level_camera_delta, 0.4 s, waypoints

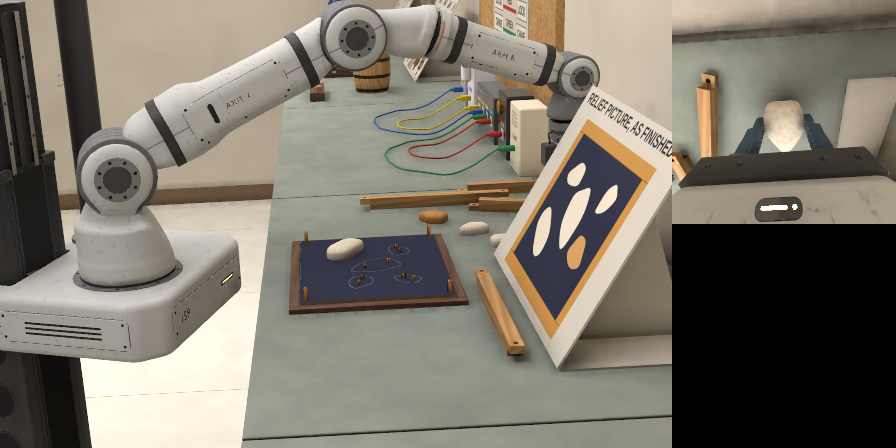R 364 492 1615, 0 100 0, 5 0 -100, 55. Camera 533, -1 30 96, 100 5 0

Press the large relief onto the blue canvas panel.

R339480492501481500498
